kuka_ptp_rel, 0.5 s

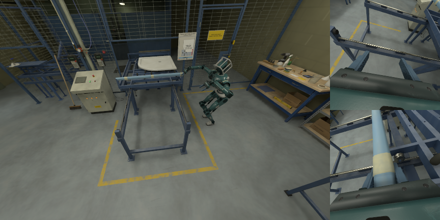R joints 120 80 -119 88 -94 37 11, 585 -517 990, 82 0 -58, 0 -100 0, 44. L joints 109 72 -80 136 -115 80 65, 455 258 1084, 82 -1 -57, 0 -100 2, 85. Torso joints 302. Base. Camera 1170 1684 2012, -7 -74 -67, -99 12 -3

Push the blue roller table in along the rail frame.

R: PTP_REL {A1 -0.59, A2 -1.00, A3 -1.07, A4 -13.59, A5 17.38, A6 -0.49, A7 -20.92}
R: GRIP(34.0)
L: PTP_REL {A1 -0.08, A2 0.42, A3 0.00, A4 0.10, A5 0.01, A6 -0.28, A7 -0.17}
